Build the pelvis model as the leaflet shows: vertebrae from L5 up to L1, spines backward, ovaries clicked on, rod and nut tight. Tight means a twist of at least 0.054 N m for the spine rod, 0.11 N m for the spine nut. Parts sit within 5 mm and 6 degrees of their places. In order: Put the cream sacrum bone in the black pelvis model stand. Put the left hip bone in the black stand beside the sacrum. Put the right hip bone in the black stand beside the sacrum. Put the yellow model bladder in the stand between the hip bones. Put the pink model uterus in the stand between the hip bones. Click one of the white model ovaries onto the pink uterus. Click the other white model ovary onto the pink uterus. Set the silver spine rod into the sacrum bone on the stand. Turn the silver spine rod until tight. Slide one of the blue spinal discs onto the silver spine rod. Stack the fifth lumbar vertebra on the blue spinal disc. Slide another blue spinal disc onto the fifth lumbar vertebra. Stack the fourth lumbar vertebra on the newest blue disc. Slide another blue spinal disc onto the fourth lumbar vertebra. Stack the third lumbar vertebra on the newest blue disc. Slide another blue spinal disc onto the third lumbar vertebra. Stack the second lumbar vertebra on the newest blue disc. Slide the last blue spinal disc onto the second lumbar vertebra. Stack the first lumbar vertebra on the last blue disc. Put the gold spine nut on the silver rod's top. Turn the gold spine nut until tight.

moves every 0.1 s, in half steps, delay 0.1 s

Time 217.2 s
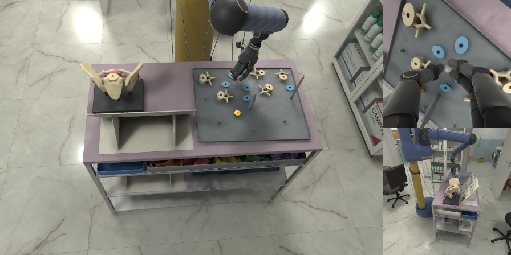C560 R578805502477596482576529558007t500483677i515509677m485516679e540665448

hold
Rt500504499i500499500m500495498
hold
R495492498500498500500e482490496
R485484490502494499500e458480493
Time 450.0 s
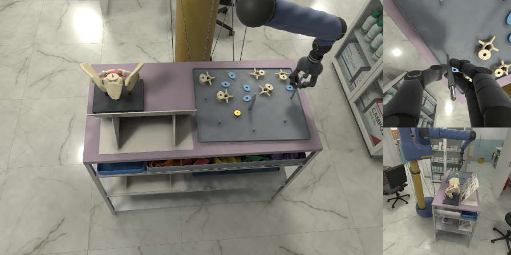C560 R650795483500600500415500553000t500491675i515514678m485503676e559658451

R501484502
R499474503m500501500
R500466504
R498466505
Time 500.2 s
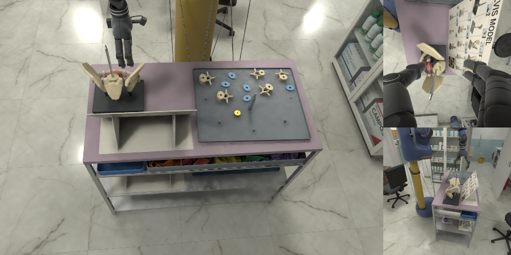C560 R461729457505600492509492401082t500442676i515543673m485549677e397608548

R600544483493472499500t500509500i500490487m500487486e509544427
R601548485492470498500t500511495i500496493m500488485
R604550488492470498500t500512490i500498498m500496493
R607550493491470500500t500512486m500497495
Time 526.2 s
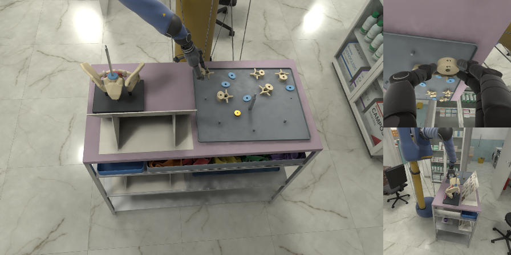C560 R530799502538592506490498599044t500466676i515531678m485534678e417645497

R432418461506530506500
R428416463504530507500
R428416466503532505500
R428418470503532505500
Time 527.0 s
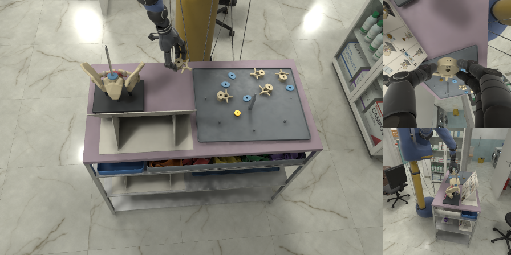C560 R500764485530595494536494593044t500466676i515531678m485534678e405607530

R425420470499536503500
R424422472499536503500
R423424479497536504500e501448583
R426428485497536504500e500456581
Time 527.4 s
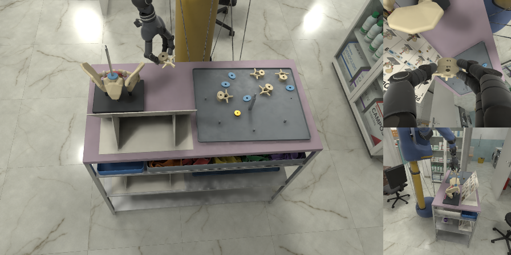C560 R481745478524596486563496578044t500466676i515531678m485534678e404589554

R427432486496536502500
R424434484496536502500
R421436483494536501500
R419438484494536501500
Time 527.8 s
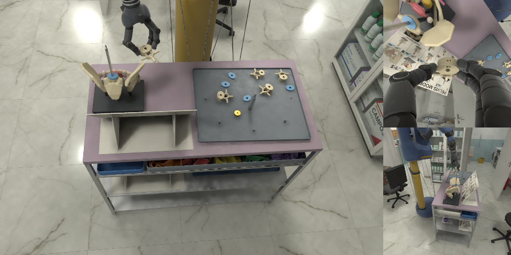C560 R464731474518596477581499558044t500466676i515531678m485534678e405580571

R421442488493534499500
R425448486493534499500
R426456489492536498500
R427464491492536498500
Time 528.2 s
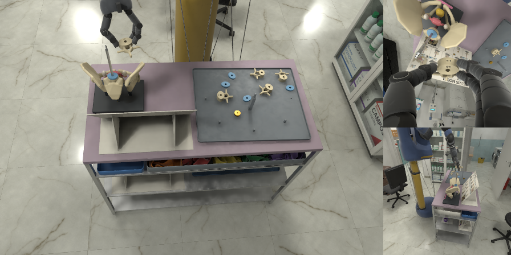C560 R447719470512594469594500535044t500466676i515531678m485534678e407576586

R436478495490532498500
R446490497492530498500e482530534
R468500499495522498500e478536523
R487506500496514500500e485524506
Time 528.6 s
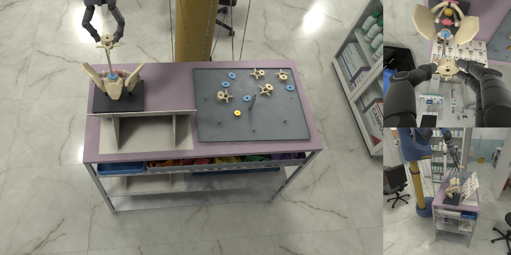C560 R434716469506592461599499514044t500466676i515531678m485534678e406578593

R500506500
hold
hold
hold
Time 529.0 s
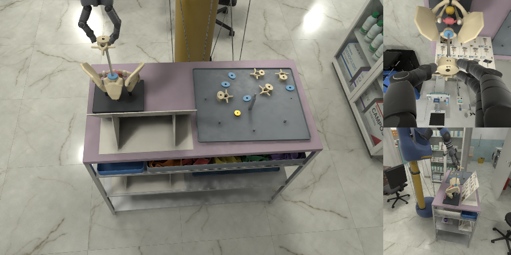C560 R432717469504591459600499508044t500466676i515531678m485534678e404581595

hold
hold
hold
R505498497
hold
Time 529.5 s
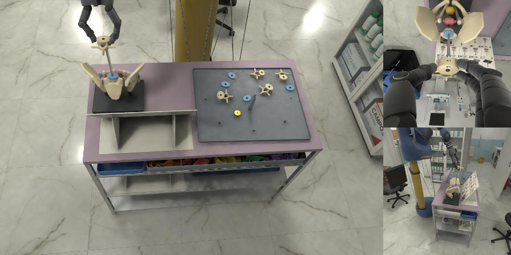C560 R432717469504591459600499508044t500466676i515531678m485534678e404581595

hold
hold
R503502501
R503510501
R503514501
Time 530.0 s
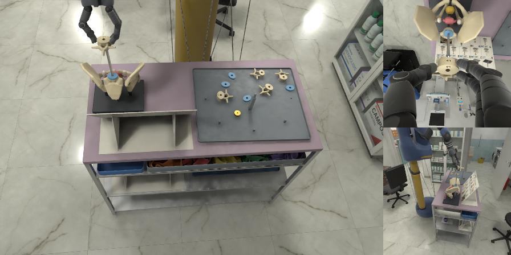C560 R432718469504591459600499508044t500466676i515531678m485534678e404581594

R504514503
R505514502
R506516499
R506514499
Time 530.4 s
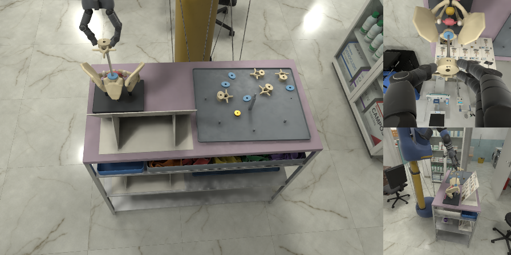C560 R432721469504591459600499508044t500466676i515531678m485534678e403583593

R504512500
hold
hold
hold
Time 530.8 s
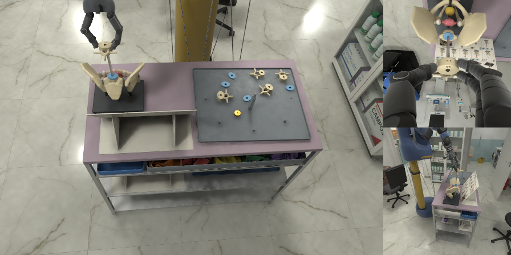C560 R432724469504591459600499508044t500466676i515531678m485534678e402584592

hold
R504514500
R504532500
R504556500
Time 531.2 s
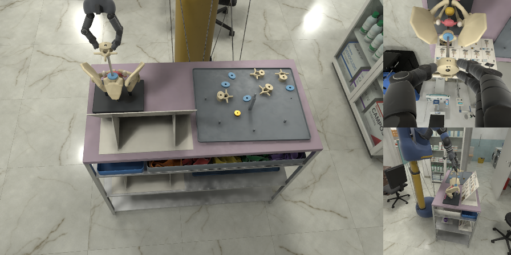C560 R432728469504591459600499508044t500466676i515531678m485533678e401586590

R504576500
R502588504
R500586504e472562465
R500584504
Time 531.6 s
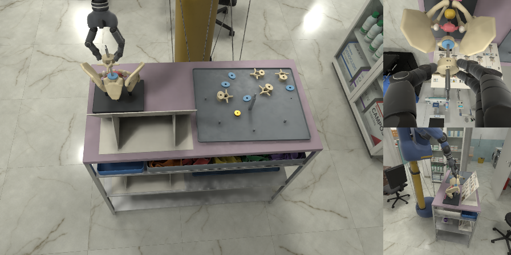C560 R432746469504591459600499508044t500466676i515531678m485533678e396597583

R500580504
R502566504
R504550503
R503532501
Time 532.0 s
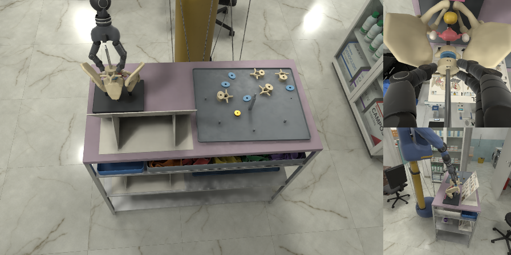C560 R432761469504591459600499508044t500466676i515531678m485534678e393606576

R503518501
R503506501
Rt500508498i500493498m500492498
R503500501500500500500t500503500i500498500m500497500
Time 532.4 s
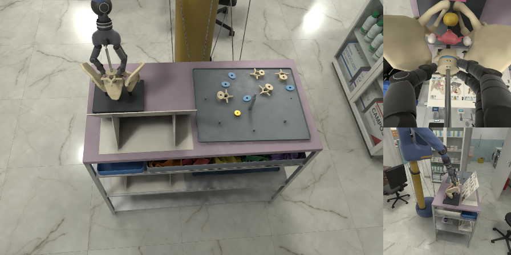C560 R432764469504591459600499508044t500466676i515531678m485534678e392607574

Rt500499500i500501500m500501500
Rt500498500i500502500m500502500
Rt500497500i500504500m500504500
Rt500496500i500505500m500504500
Rt500496500i500506500m500505500
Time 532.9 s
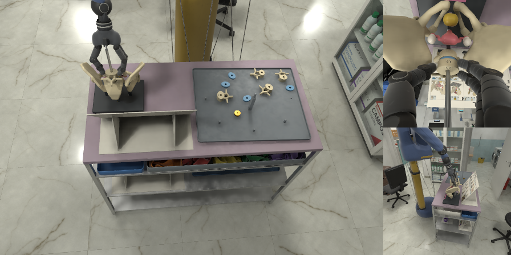C560 R432764469504591459600499508050t500463677i515534678m485537678e392607574

Ri500505500m500502500
hold
R503496501
hold
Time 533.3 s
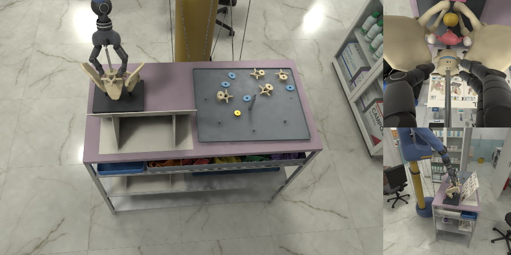C560 R432764469504591459600499508057t500460677i515539678m485540678e392607574

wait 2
R503486505
R502472512e501492520
R500450525
R498432535
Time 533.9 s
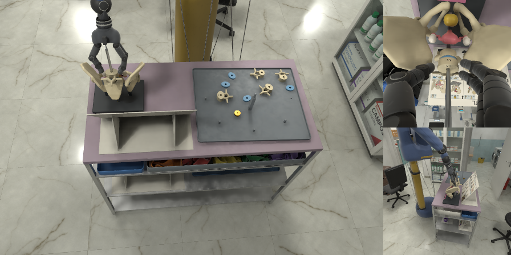C560 R432760471504591459600499508057t500460677i515539678m485540678e393604580

R497424542
R500430543
R501450531
R500468518e506490528
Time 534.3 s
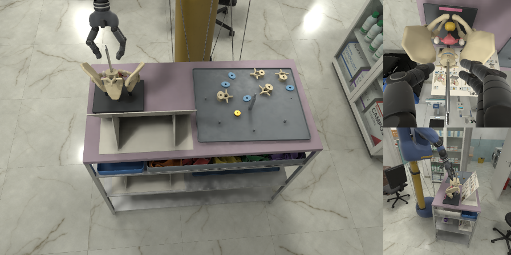C560 R431745480504591459600499508057t500460677i515539678m485540678e398592592

R501486506e499502514
Re497504499
hold
hold
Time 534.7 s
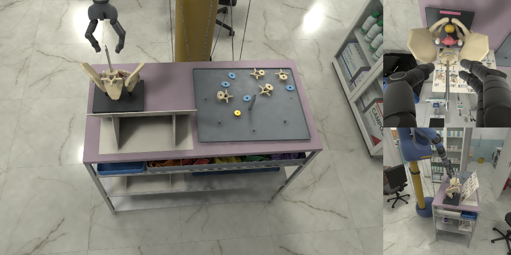C560 R430743481504591459600499508057t500460677i515539678m485540678e398592595

hold
hold
hold
R504496500
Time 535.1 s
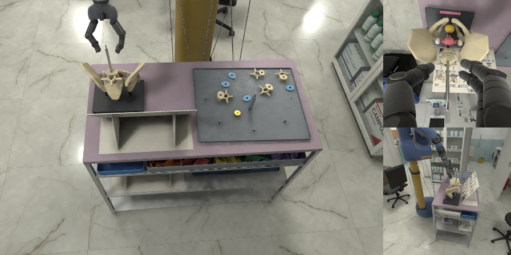C560 R430743481504591459600499508057t500460677i515539678m485540678e398592595

hold
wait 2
Rt500497501i500503501m500502501
R503498501t500486504i500515504m500514504
Rt500466504i500527503m500532503
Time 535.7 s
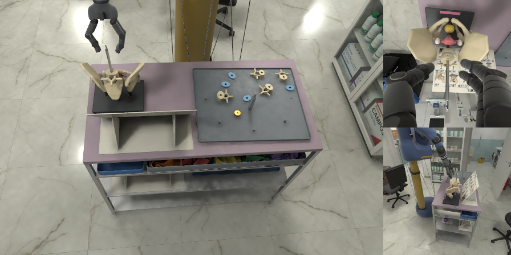C560 R430743481504591459600499508066t500455678i515544680m485544680e398592595

Rt500456500i500541500m500538500
Rt500463496i500537496m500536496
Rt500482496m500523496
Rt500491497
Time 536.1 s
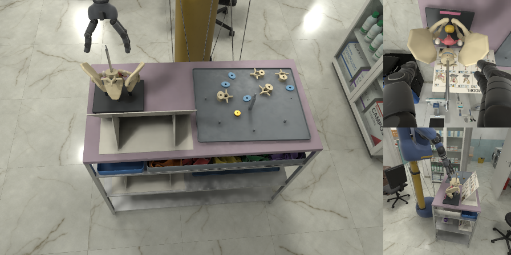C560 R430743481504591459600499508152t500411678i515587679m485587679e398592595

Ri500504499
Rt500497499
R504496500501498502500t500509500i500491500m500491500
R505494502502494504500t500513500i500487500m500488500
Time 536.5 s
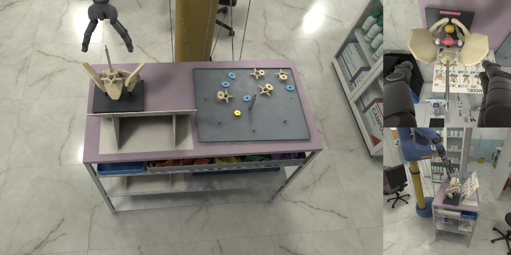C560 R430743481504591459600499509152t500409677i515588678m485589678e398591595

R513492507505486504500t500512500i500488500m500489500
R523490513509476509500t500509499i500489499m500490499
R535490520513466511500t500507500i500488500m500489500
R550492526517456511500t500506500i500488500m500489500
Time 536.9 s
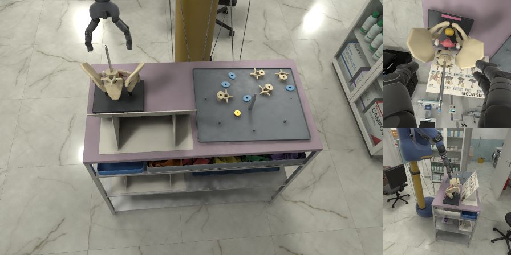C560 R433741484505593464597503522129t500423677i515573678m485575678e400588592

R562498528520446512500t500506500i500487500m500488500
R575502526522440511500t500507500i500487500m500489500
R586506525522436511500t500508500i500488500m500489500e514488402
R593512521523434508500t500508500i500487500m500488500e510502395
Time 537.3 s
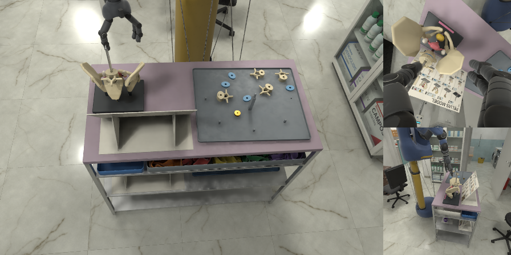C560 R449742491508598483576505565103t500432677i515556678m485559678e405580574

R594518516521434505500t500509500i500488496m500488500e510512386
R599524511519434501500t500509500i500488491m500488496e511524376
R604526508520436499500t500510500i500492491m500488490e509540371
R606528507519436497500t500510500i500495493m500488485
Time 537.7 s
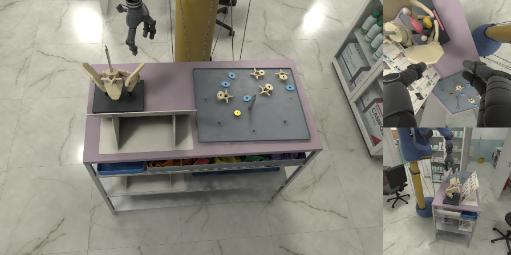C560 R470747494509600502535495593076t500443677i515540670m485543674e408584549

R604532504516438496500t500510499i500496493m500496493
R605538501515440494500t500511491i500497494m500497493
R603540498514442493500t500512486i500498496m500499497
R598540493511446492500t500509493i500499499m500498498
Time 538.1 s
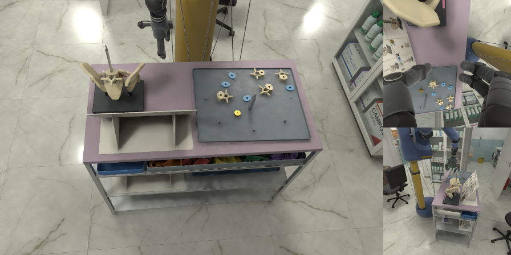C560 R489754495509598516496485599058t500456672i515536663m485537664e411595528

R596540492510450490500t500499500m500500499
R590540491509454491500t500501498
R587538488507458492500t500502497i500499499m500499499
R585536489507460492500t500505498i500497499m500496499
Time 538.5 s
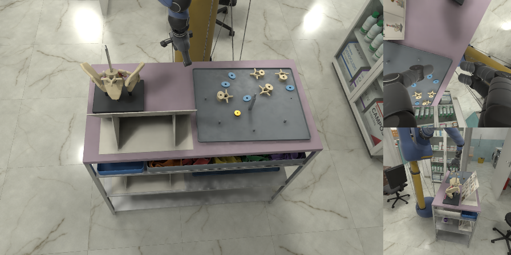C560 R512764492507596527456479587052t500461665i515536663m485536662e417626501

R580534489507462492500t500501497i500501499m500501500
R578534490506464490500i500501500m500501500
R578536493504464491500
R579538495504462491500t500499498
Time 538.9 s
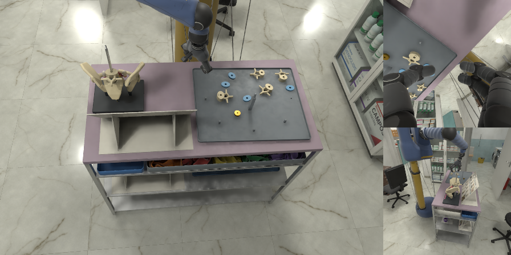C560 R529772490506594534432479570050t500463662i515535662m485535662e426655487

R570536495503468494500t500500499
R557532497503474494500
R553530497503478494500
R551532498502478495500e550558471
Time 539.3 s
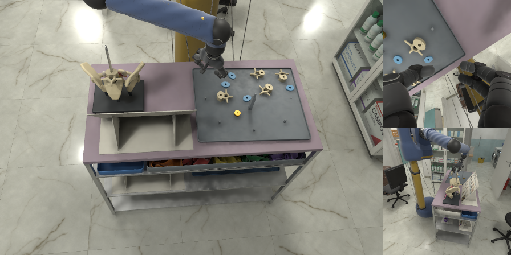C560 R542780489503592539417481553051t500463661i515536662m485536662e438677479

R554534499502476495500e556542466
R556534500502476495500e558532465
R558540503502476492500e560534468
R563556512503470489500e568534466
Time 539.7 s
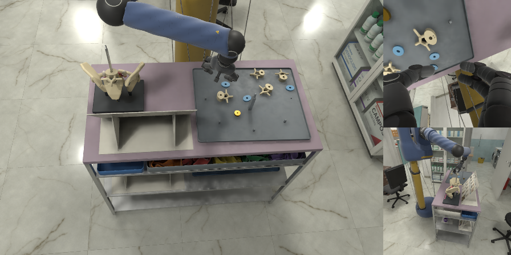C560 R554788488501591542408484537050t500463661i515536662m485536662e451686472

R563572521505468488500e577528462
R547572525504472491500e565516468
R527560526502478492500e543506479
R515542524501486493500e523498488
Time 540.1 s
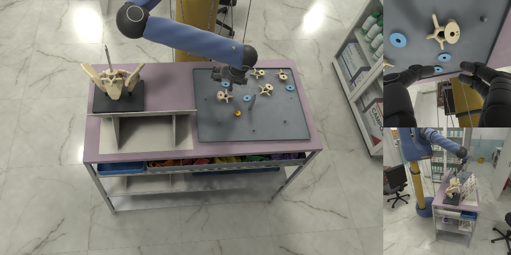C560 R565803493497589546402489515051t500463661i515536662m485536662e466691465

R507526517500494496500e511498494
R503510510501498497500
hold
hold
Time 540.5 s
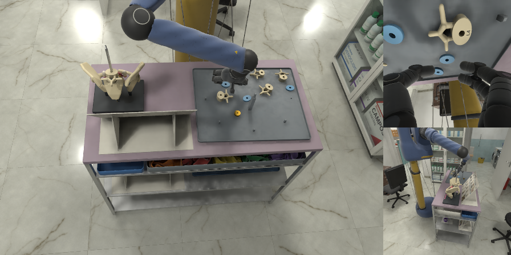C560 R566807495498589546401491512051t500463661i515536662m485536662e468691464

hold
R499498503
R497498504
hold
R498496505
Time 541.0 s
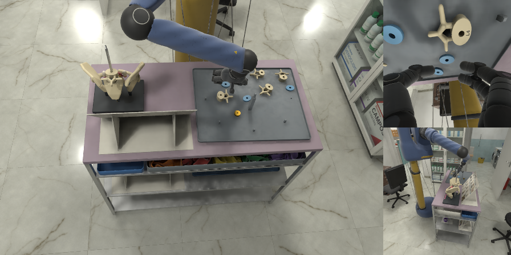C560 R565807495498589546401491512051t500463661i515536662m485536662e468691464

hold
R499498503
hold
R501506506
R503520514
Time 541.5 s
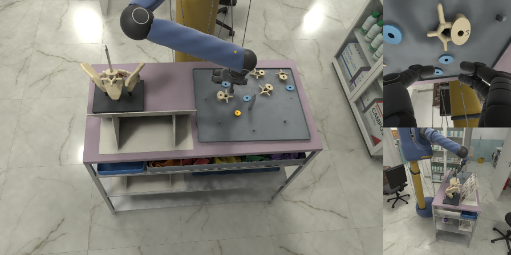C560 R565807495498589546401491512051t500463661i515536662m485536662e468691465

R502534521
R501546527
R500544525
R500532521
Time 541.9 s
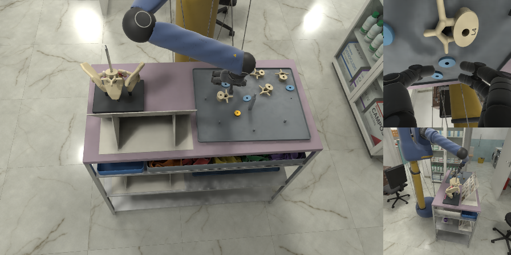C560 R565816499497589546401491512050t500463661i515536662m485536662e470696465

R499516512
hold
Ri500501501
Ri500499499m500499499
